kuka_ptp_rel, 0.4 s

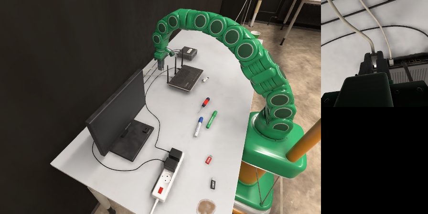R joints -9 16 13 11 -17 28 -6, 776 -122 99, 0 1 -100, -6 -100 -1, 12. Camera 328 800 764, 31 -63 -71, -90 -44 0

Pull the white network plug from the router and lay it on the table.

PTP_REL {A1 -0.29, A2 -0.08, A3 -0.04, A4 0.02, A5 0.41, A6 0.00, A7 -1.17}
GRIP(0.0)
